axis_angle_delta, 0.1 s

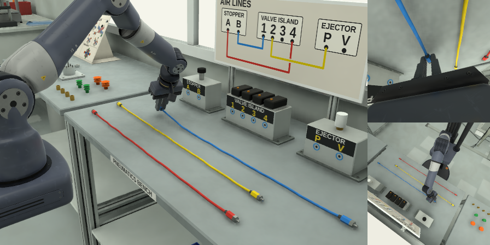R 626 251 36, 6 50 -87, -99 11 0, 14. Base. Camera -59 -823 505, 55 74 -39, 80 -60 -1

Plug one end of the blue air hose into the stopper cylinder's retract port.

position: 1.0 -0.4 2.1; rotation: -0.01 0.01 -1.00 6.5; gripper: 0.0
base: 0.0 0.0 0.0
